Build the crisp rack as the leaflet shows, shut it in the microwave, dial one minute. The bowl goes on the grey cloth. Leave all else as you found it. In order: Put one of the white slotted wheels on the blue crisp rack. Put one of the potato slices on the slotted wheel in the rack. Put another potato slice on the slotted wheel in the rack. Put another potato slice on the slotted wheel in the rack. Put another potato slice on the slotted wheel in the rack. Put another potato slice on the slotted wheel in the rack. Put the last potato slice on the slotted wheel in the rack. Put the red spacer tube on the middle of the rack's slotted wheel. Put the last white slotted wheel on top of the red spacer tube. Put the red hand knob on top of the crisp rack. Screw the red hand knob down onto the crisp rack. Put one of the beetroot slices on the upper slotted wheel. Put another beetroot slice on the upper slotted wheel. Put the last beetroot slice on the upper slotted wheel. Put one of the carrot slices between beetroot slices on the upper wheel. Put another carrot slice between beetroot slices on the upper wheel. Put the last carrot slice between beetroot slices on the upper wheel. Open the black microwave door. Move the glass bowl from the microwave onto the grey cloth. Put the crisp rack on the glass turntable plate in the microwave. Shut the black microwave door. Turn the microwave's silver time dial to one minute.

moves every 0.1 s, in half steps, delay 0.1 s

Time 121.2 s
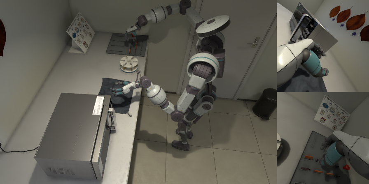C547 R486822744500600499405500531038t521529653i534587655m509588655e621745765 L456813554411526536538500593056t521480653i534404654m509404654e591885542

R510512613502508499500
R510514613502508499500
R508510613501508502500
R508512613501508502500e515514508
R508512613500508500500
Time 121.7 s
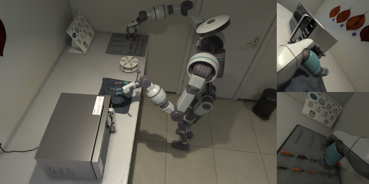C547 R488825770500600499407500537038t521529653i534587655m509588655e625750767 L456813554411526536538500593056t521480653i534404654m509404654e591885542

R505508613500508500500
R506514614503508501500
R505516613503508501500e491520500
R507530603503508501500e487520498
R505546583501506502500e483528498
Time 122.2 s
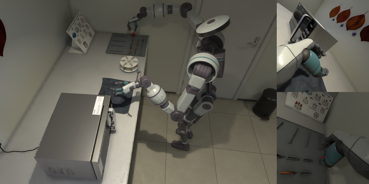C547 R490829802500600499410501544038t521529653i534587655m509588655e624756768 L456813554411526536538500593056t521480653i534404654m509404654e591885542

R506552554501504502500
R501548524
R500528504
hold
hold
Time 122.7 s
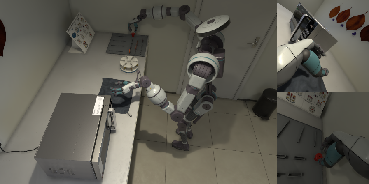C547 R490838809500600500411500546038t521529653i534587655m509588655e622761768 L456813554411526536538500593056t521480653i534404654m509404654e591885542

hold
R498514501t500499500i500501500m500501500
R498526501t500495500i500504500m500504500
R498538501t500493500i500507500m500506500
R498538501
